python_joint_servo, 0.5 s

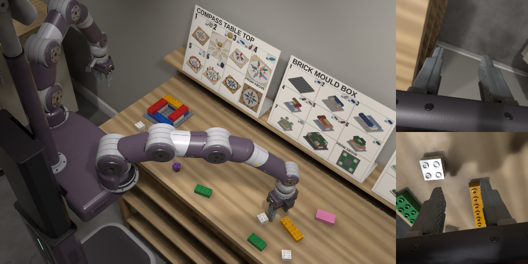R joints 48 67 13 47 0 54 59, 431 -596 67, 0 0 -100, 96 -29 0, 48. L joints 22 20 35 98 0 27 -11, 394 318 133, 0 0 -100, -19 98 0, 48. Torso joints 805. Base. Camera -407 -952 1448, 49 44 -75, 68 -73 2
right.servo_j([0.831, 1.169, 0.218, 0.815, -0.001, 0.937, 1.030])
right.gripper.move(0.048)
left.servo_j([0.378, 0.348, 0.608, 1.712, 0.003, 0.478, -0.189])
left.gripper.move(0.048)
torso.move(0.805)
base.move(0.000, 0.000, 0.000)

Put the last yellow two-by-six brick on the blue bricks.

right.servo_j([0.824, 1.144, 0.232, 0.839, -0.005, 0.922, 1.039])
left.servo_j([0.392, 0.357, 0.607, 1.704, 0.012, 0.480, -0.209])
base.move(0.000, -0.059, 0.000)
